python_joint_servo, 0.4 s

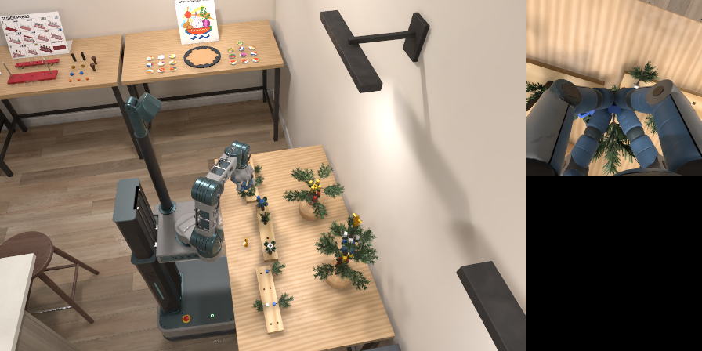R joints 56 -115 6 100 0 74 -5, 330 160 195, 0 0 -100, 43 90 0, 12, tips 0 -14 156, 14 0 156, 0 18 158, -18 0 158. Torso joints 593. Base. Camera 303 -984 1665, 7 63 -77, 99 -12 -1
arm.servo_j([0.984, -2.013, 0.102, 1.752, -0.006, 1.287, -0.093])
arm.gripper.move(0.012)
arm.move_thumb(0.000, -0.014, 0.156)
arm.move_index(0.014, 0.000, 0.156)
arm.move_middle(0.000, 0.018, 0.158)
arm.move_ring(-0.018, 0.000, 0.158)
torso.move(0.593)
base.move(0.000, 0.000, 0.000)

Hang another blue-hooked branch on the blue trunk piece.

arm.servo_j([1.029, -1.897, 0.139, 1.689, 0.007, 1.310, 0.321])
arm.gripper.move(0.000)
arm.move_thumb(0.000, -0.006, 0.152)
arm.move_index(0.001, 0.002, 0.149)
arm.move_middle(-0.002, -0.001, 0.148)
arm.move_ring(0.000, 0.002, 0.148)
